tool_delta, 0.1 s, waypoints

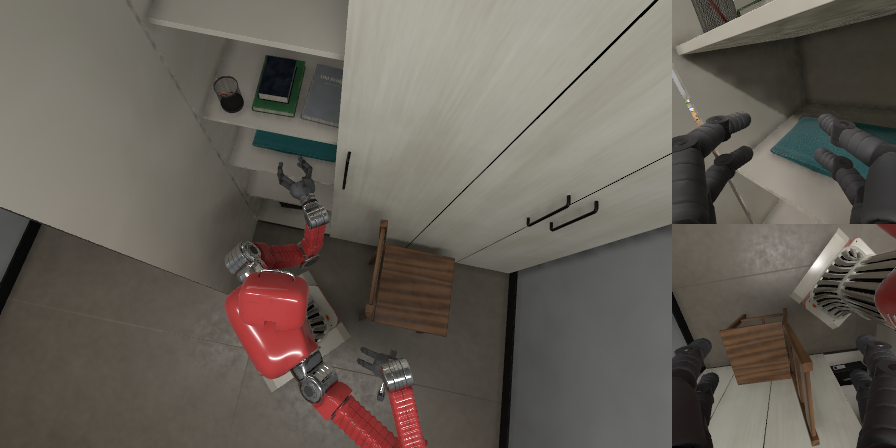R 197 1240 -101, 1 100 4, -95 0 32, 126, tips 18 -74 147, 18 74 147, -18 74 147, -18 -74 147. L -125 1255 600, -43 10 90, 89 21 40, 60, tips 18 38 147, 18 -38 146, -18 -38 147, -18 38 147. Camera 2365, 4 96 28, 100 -4 0

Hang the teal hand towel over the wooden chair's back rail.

R499500500501500501500i500500500 L425557546478504502501i500500500m500499500r500501500
